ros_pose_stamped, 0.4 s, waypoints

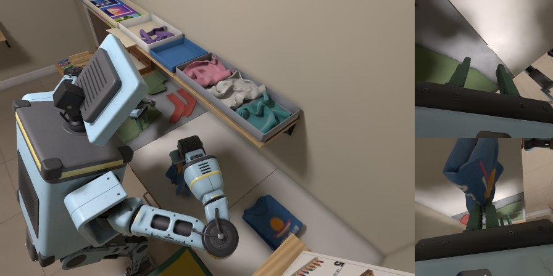R 384 -151 1014, 11 44 -89, -97 23 0, 8. L 407 251 882, 0 -17 -98, -82 -56 10, 50. Base. Camera 63 -659 1831, 44 49 -75, 77 -64 3
right_pose: {position: {x: 0.3837, y: -0.1510, z: 1.0135}, orientation: {x: -0.602, y: 0.763, z: 0.146, w: 0.184}}
right_gripper: {position: 0.0077}
left_pose: {position: {x: 0.4071, y: 0.2511, z: 0.8819}, orientation: {x: 0.883, y: -0.461, z: 0.040, w: 0.078}}
left_gripper: {position: 0.0503}
base: {forward: 0.0000, left: 0.0000, turn_left: 0.000}

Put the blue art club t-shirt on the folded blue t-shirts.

right_pose: {position: {x: 0.4240, y: -0.2477, z: 1.0296}, orientation: {x: -0.414, y: 0.880, z: 0.101, w: 0.211}}
right_gripper: {position: 0.0073}
left_pose: {position: {x: 0.4072, y: 0.2511, z: 0.8819}, orientation: {x: 0.883, y: -0.462, z: 0.039, w: 0.077}}
base: {forward: -0.0001, left: -0.0001, turn_left: 0.000}
